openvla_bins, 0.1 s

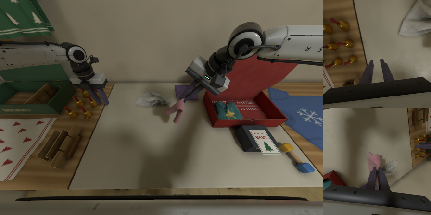R 95 -42 460, -35 42 84, -78 -62 -2, 9. L -315 -27 581, -1 64 77, 100 1 0, 28. Base. Head 0 50. Camera 550, 0 -64 -77

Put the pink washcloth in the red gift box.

139 125 128 129 133 134 11 128 128 128 128 128 128 55 128 128 128 128 128
